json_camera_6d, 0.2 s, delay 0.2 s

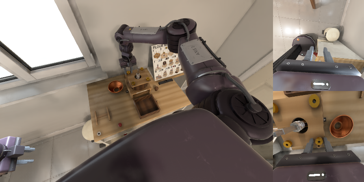R -60 -144 751, 0 55 83, -94 28 -19, 35. L -453 275 419, -1 55 83, -39 -77 51, 35. Base. Head -33 56. Camera 714, 0 -56 -83
{"right": {"position": [-0.060, -0.144, 0.751], "rotation": [0.341, 0.783, -0.520, -0.940, 0.283, -0.190], "gripper": 0.035}, "left": {"position": [-0.453, 0.275, 0.419], "rotation": [-0.922, 0.320, -0.218, -0.388, -0.770, 0.507], "gripper": 0.035}, "base": [0.000, 0.000, 0.000], "head": [-0.572, 0.977]}

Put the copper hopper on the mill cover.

{"right": {"position": [-0.062, -0.153, 0.735], "rotation": [0.346, 0.784, -0.516, -0.938, 0.289, -0.191], "gripper": 0.035}, "left": {"position": [-0.453, 0.275, 0.419], "rotation": [-0.922, 0.320, -0.219, -0.388, -0.770, 0.507], "gripper": 0.035}, "base": [0.000, 0.000, 0.000], "head": [-0.571, 0.977]}
